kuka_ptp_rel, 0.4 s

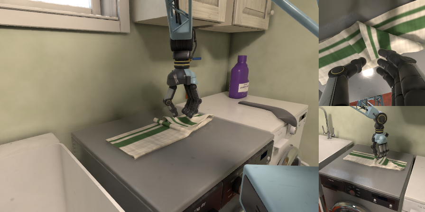R joints -70 46 -59 103 44 59 63, 634 316 81, 0 -2 -100, 36 -93 2, 30, tips 0 -28 176, 30 25 178, 0 26 178, -30 26 178. Torso joints 449. Camera -134 364 326, 96 5 -28, 5 -100 0

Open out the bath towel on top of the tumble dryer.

PTP_REL {A1 -2.15, A2 4.34, A3 -5.17, A4 -0.67, A5 5.15, A6 3.30, A7 24.80}
GRIP(29.5)
